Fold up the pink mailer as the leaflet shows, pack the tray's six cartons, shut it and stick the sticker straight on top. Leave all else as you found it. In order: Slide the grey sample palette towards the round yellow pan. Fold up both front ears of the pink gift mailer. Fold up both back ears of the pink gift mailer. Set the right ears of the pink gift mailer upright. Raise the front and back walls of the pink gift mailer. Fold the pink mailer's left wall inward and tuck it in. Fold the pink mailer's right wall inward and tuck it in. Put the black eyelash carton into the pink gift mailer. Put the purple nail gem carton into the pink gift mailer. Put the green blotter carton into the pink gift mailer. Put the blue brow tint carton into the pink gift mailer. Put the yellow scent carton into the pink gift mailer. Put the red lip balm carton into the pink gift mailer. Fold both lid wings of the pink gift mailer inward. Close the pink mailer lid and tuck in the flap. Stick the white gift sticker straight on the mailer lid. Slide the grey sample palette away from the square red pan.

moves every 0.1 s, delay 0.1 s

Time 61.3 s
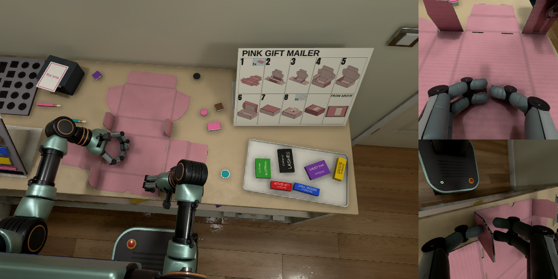C570 R458739297446584498417447516014t500483630i512514631m488513631e480696219 L426748331566574494487503401002t500511629i512491630m488493628e380694257

Rt500504500i500495500m500495500
Rt500504500i500495500m500495500 Lm500490510
Rt500504500i500495500m500495500 Lm500489510
Rt500500499i500495500m500499500 Lm500489511
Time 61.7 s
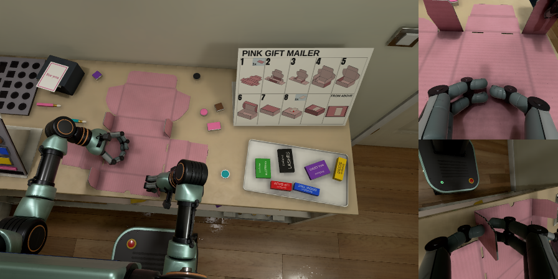C570 R458740297446584498417447516006t500486630i512509631m488509631e481696219 L426748331566574494487503401002t500511629i512491630m488493629e380694257

Rt500503497i500498498m500498498 Lm500488511
Rt500506495i500496496m500495496
Rt500509495i500495496m500494496 Lm500487511
R500496506
